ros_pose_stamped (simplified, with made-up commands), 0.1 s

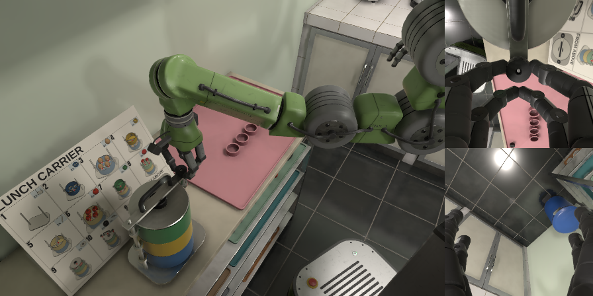R 409 -396 201, 0 0 -100, 42 91 0, 126, tips 18 -74 147, 18 74 147, -18 74 147, -18 -74 147. L 352 555 244, 0 0 -100, 94 33 0, 21, tips 19 18 146, 18 -19 146, -18 -5 146, -18 5 146. Base. Camera -148 760 859, 59 -37 -72, -53 -85 0
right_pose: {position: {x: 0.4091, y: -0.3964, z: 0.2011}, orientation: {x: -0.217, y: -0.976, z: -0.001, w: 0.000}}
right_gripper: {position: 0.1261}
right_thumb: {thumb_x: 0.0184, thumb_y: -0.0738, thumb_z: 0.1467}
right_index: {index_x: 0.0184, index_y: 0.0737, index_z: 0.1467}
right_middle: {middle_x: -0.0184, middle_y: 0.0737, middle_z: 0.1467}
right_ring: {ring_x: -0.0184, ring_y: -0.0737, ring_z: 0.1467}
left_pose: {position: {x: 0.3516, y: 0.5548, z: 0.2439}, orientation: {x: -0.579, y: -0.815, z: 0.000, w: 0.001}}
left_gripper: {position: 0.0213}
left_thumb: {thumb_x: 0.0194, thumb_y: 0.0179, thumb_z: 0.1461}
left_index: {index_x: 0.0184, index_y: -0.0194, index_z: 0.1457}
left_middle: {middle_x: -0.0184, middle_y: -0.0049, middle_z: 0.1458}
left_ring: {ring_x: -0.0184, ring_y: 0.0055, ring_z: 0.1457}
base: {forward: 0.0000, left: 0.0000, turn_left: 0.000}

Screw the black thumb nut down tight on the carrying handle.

right_pose: {position: {x: 0.4092, y: -0.3968, z: 0.2009}, orientation: {x: -0.217, y: -0.976, z: -0.001, w: 0.000}}
right_index: {index_x: 0.0184, index_y: 0.0736, index_z: 0.1467}
right_middle: {middle_x: -0.0184, middle_y: 0.0736, middle_z: 0.1467}
right_ring: {ring_x: -0.0184, ring_y: -0.0736, ring_z: 0.1467}
left_pose: {position: {x: 0.3529, y: 0.5527, z: 0.2444}, orientation: {x: -0.579, y: -0.815, z: 0.000, w: 0.000}}
left_gripper: {position: 0.0083}
left_thumb: {thumb_x: 0.0189, thumb_y: 0.0166, thumb_z: 0.1462}
left_index: {index_x: 0.0194, index_y: -0.0169, index_z: 0.1458}
left_middle: {middle_x: -0.0184, middle_y: -0.0028, middle_z: 0.1452}
left_ring: {ring_x: -0.0184, ring_y: 0.0035, ring_z: 0.1451}
base: {forward: 0.0002, left: -0.0001, turn_left: 0.000}
